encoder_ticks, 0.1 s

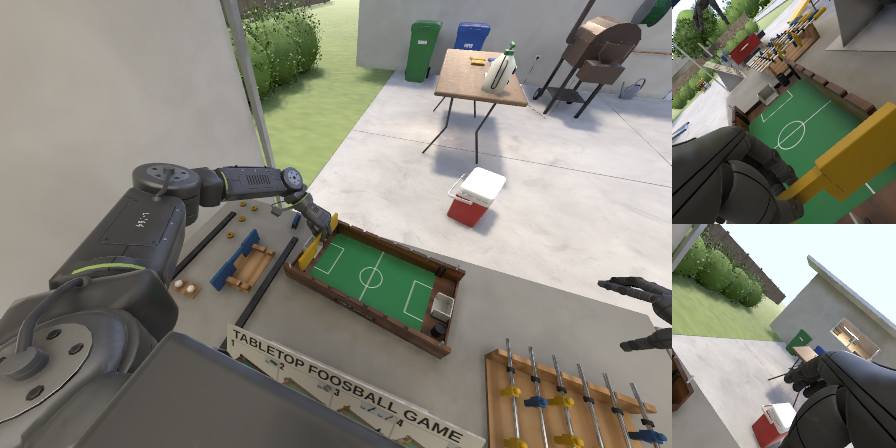R joints 87 108 -99 129 -103 19 -173, 429 -367 294, 38 14 -91, 86 31 41, 81, tips 13 -10 103, 18 89 104, 3 89 105, -11 90 102, -24 88 86. L joints 79 46 -108 68 139 -60 -96, 524 238 115, -2 -6 -100, 9 99 -6, 5, tips 12 -29 104, 20 -46 106, 4 -47 105, -9 -36 47, -18 -35 42. Torso joints 792. Base. Camera 127 28 680, 62 24 -75, 36 -93 0
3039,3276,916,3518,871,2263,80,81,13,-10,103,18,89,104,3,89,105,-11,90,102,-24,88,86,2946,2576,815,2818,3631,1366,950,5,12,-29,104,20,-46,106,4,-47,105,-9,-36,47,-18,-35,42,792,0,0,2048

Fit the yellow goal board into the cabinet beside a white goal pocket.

3039,3276,917,3518,871,2263,80,81,13,-10,103,18,89,104,3,89,105,-11,90,102,-24,88,86,2944,2578,817,2818,3632,1366,947,0,15,-45,99,18,-37,102,4,-39,101,-9,-36,47,-18,-35,42,792,0,0,2048
